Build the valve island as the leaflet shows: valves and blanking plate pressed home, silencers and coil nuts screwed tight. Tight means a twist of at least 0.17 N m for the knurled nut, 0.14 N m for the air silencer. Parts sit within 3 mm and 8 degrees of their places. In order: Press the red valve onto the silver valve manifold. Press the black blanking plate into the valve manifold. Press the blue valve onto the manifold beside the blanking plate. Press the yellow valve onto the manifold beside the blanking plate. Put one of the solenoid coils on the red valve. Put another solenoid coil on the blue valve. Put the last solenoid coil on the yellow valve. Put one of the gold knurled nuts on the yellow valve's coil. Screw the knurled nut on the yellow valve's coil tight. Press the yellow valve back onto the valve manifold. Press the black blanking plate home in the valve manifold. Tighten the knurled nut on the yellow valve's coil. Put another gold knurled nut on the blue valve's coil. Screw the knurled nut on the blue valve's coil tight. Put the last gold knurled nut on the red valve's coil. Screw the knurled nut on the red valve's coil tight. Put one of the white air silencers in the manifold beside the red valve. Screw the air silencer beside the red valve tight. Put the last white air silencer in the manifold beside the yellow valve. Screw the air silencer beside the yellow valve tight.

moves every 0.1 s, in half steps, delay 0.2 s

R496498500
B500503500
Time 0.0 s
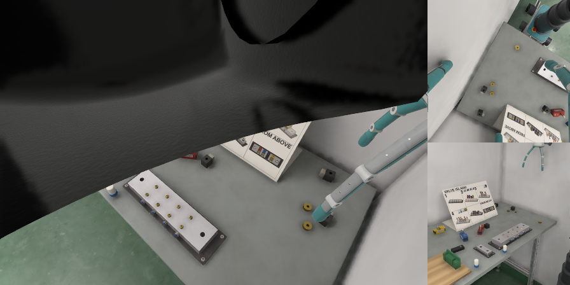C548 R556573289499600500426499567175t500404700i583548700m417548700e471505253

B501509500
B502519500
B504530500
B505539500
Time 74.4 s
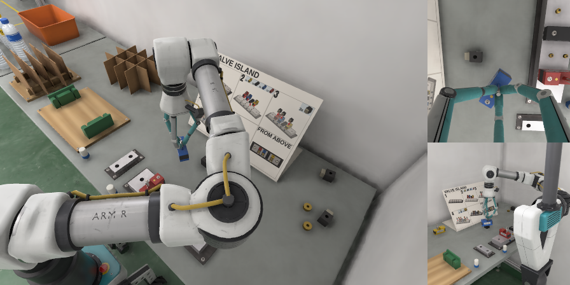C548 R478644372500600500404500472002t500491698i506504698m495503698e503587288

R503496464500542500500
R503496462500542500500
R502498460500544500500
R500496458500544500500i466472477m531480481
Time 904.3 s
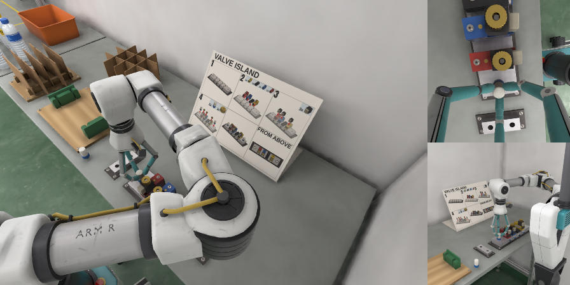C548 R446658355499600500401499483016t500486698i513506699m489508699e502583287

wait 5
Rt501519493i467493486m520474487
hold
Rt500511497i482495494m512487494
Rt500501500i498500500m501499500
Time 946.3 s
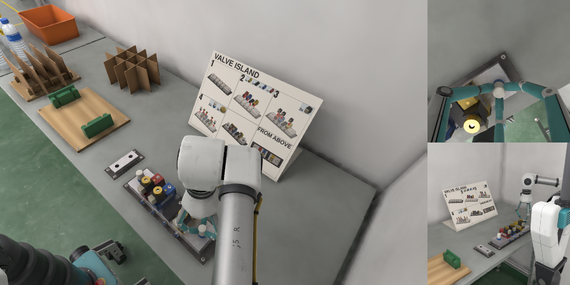C548 R495657311499600498459498409017t500485699i514508699m489508699e490590224

Rt500509497i489495496m510492496
Rt500510497i487495495m511491495
Rt500511497i486494495m513491495
Rt500508498i491496497m509494497
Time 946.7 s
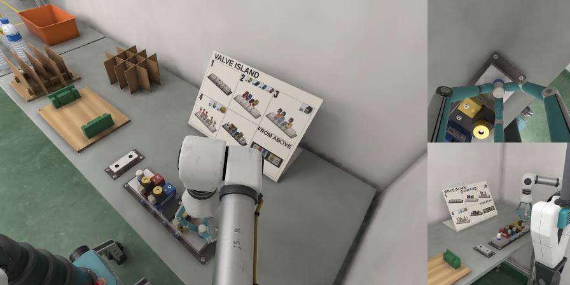C548 R495657311499600499447498415017t500485699i513508699m488507699e490590223

Rt500502499i498499499m502499499
Rt500499500i501500500m500501500
Rt500499500i502501500m499501500
Rt500498500i502501500m499501500
Rt500498500i503501500m498501500
Rt500497500i502501500m497502500
Rm496502500
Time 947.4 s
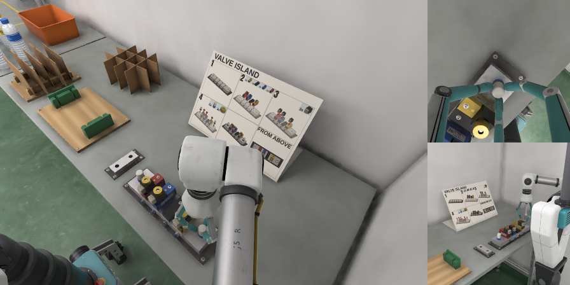C548 R495657311499600499447498415022t500482700i516509699m486508700e490590223

Ri501501500
hold
R496498500500490500500
R496498500500458500500
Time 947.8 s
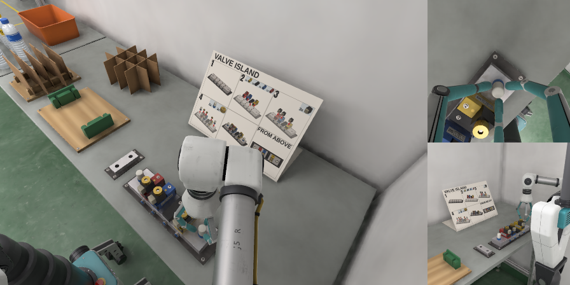C548 R495657311499600499447498415028t500479700i518510699m482510700e490590223

R496498500500424500500
R498496500500404500500
R498496500500398500500
R496498500500396500500
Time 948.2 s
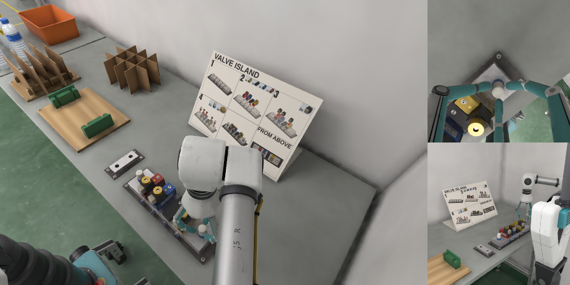C548 R495657311499600498474498404029t500479700i518510699m482511700e490590224

R496498500500402500500
R496498500502422500500
R496496500502448500500
R496496500500472498500
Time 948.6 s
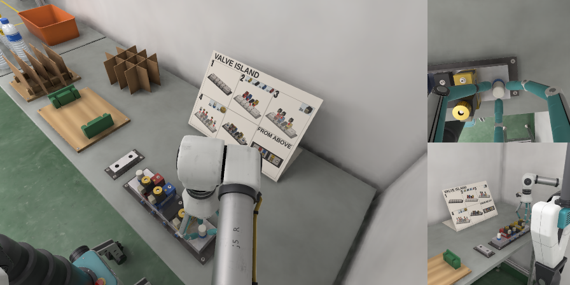C548 R495657311500600498534498406029t500479700i518510699m482511700e490591224

hold
hold
R498498500500500500500
hold
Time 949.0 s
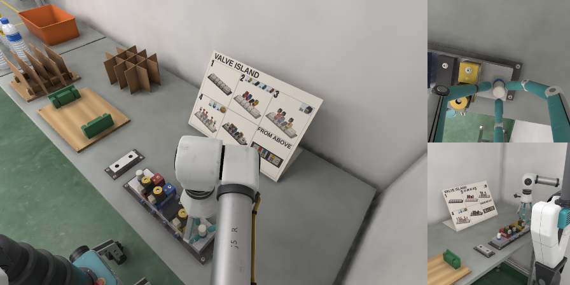C548 R495657311501600498550498414029t500479700i518510699m482511700e490591224

hold
Rt500505500i497499501m504498500
Rt500506500i496498501m505497500
Rt500506500i496498500
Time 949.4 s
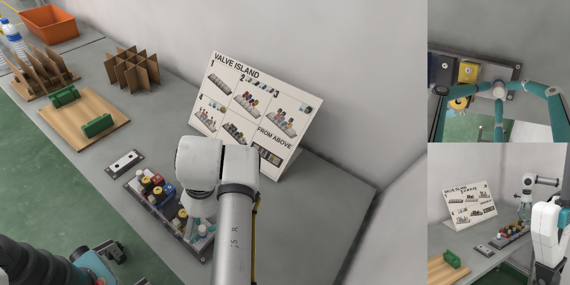C548 R495657311501600498550498414029t500479700i518510699m482510700e490591224

Rt500502500i495497500m504497500
Rt500501500i499499500m505497500
Rt500503499i498498499m501499499
Rt500507498i493495497m506497498
Rt500511496i488493495m510494495
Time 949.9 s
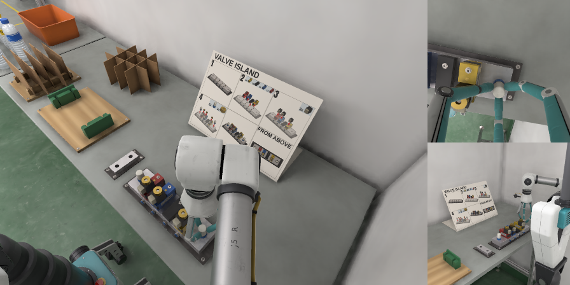C548 R495657311501600498550498413019t500484700i515508700m487507700e490591224

R498498500500512500500t500510497m510494496
R498498500500548500500
R498496500500586500500
R498496500500608500500
R498496500500616500500
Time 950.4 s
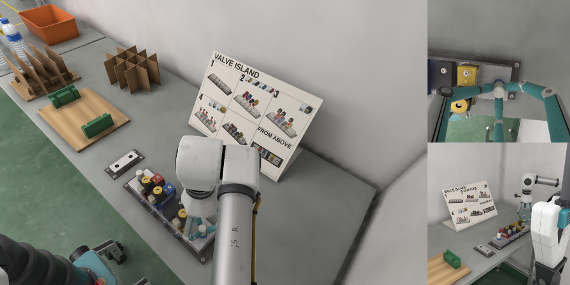C548 R495657311500600498528498404017t500485700i514508700m488507699e490591224

R498496500500616500500e497490492
R498496500500606498500
R498496500500570498500
R496496498
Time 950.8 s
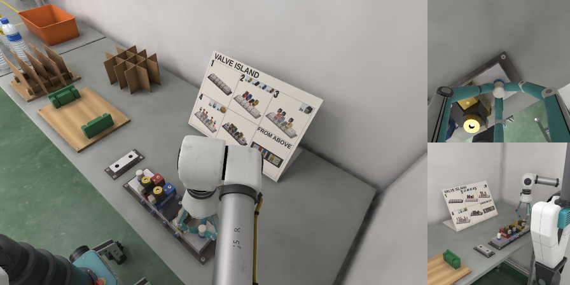C548 R495657311499600499460498408017t500485700i514508700m488507699e490590224

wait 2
Rt500509497i490494496
Rt500504499i495497499m504497499
Rt500499500i500501500m499500500
Ri501501500m499501500
Rt500499500i502501500m499501500
Rt500499500i502501500m498501500
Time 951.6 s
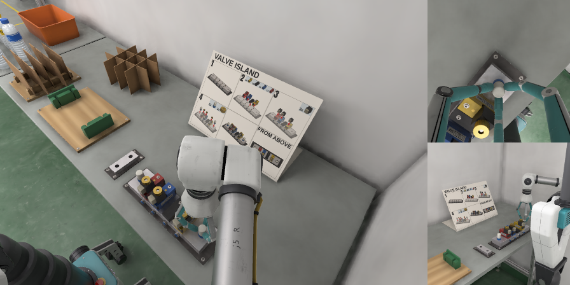C548 R495657311499600499447498415021t500483700i515509700m487508700e490590223

Rt500497500i503502500m497502500
Rt500496500i502501500m496502500
Rm497502500
Rt500499500
hold
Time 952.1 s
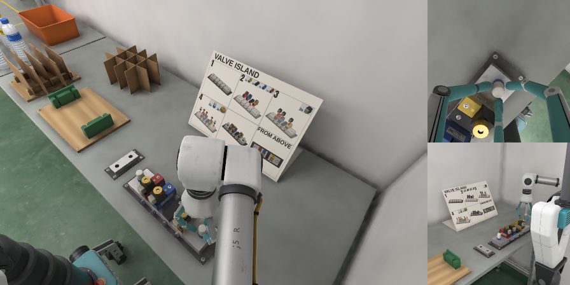C548 R495657311499600498447498415029t500478700i518510700m482510700e490590223

R498498500500476500500
R498498500500440500500
R496498500500412500500
R496498500500400500500
R496498500500396500500
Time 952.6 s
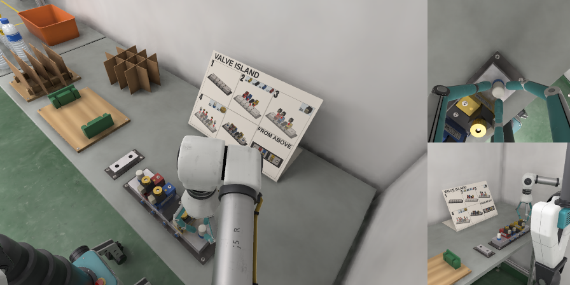C548 R495657311499600498466498406029t500478700i518510700m482511700e490590224

R496498500500396500500
R496498500500412500500
R496498500500434500500
R496498500500460500500
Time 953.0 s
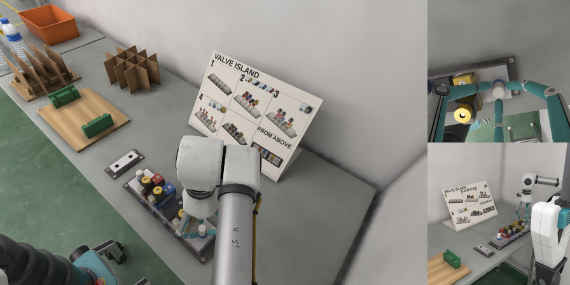C548 R495657311500600498528498404029t500478700i518510700m482511700e490590224

hold
hold
hold
Rt500503500i498499500m501499500
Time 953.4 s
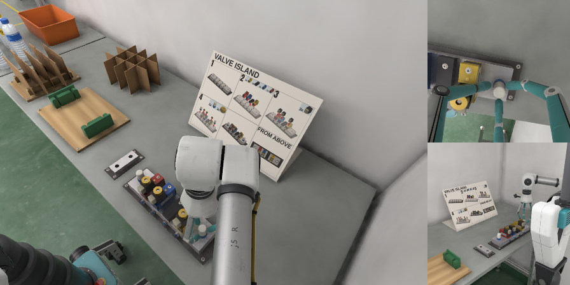C548 R495657311501600498550498414029t500478700i518510700m482511700e490590224

Rt500507500i495497500m505497500
hold
Rt500507500i499499500m505497500
R498498500500502500500t500502499m505497500
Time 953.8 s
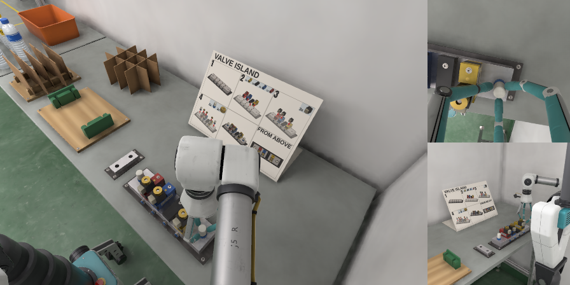C548 R495657311501600498550498413020t500484700i515509700m486508700e490590224

R498498500500528500500m501499500
R498498500500568500500t500507497i492495497m505497497
R498496500500600500500t500511496i487493495m510494495
R500496500500614500500t500511497i487494496
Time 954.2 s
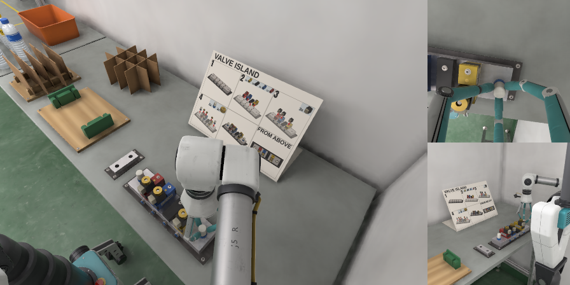C548 R495657311500600498536498407019t500485700i516508700m488508700e490591224

R500496498500616498500
R498496498500616498500i487494496m510493496
R498496498500588500500t500512496i487493495m512493495
R498496498500550500500t500513496i485493495m513492495
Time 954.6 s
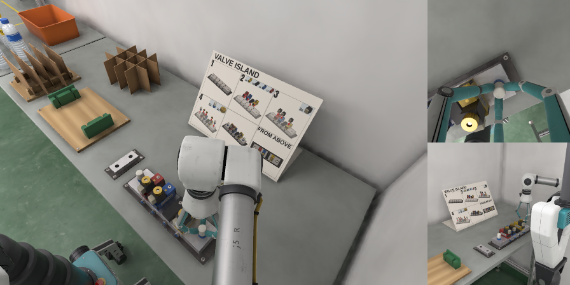C548 R495657311499600499467498406017t500486700i514508700m488507699e490591224

Rm514492495
Rt500513496
Ri485492495
Rt500512496i487493495m513493495
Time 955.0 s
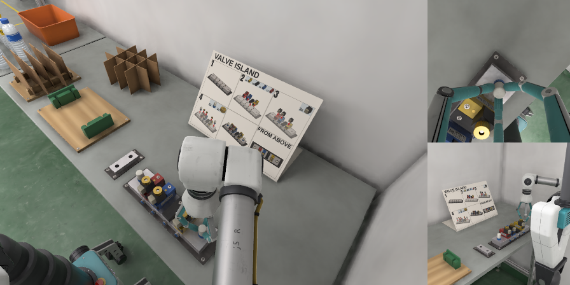C548 R495657311499600499447498415018t500485700i514508700m487507700e490591223

Rt500505498i494497498m506497498
Rt500499500i500501500m499500500
Ri501501500m499501500
Rt500499500i502501500m499501500
Rt500499500i502501500m499501500
Rt500497500i503502500m497502500
Rt500495500m496502500
Rt500496500m497502500
Rt500499500
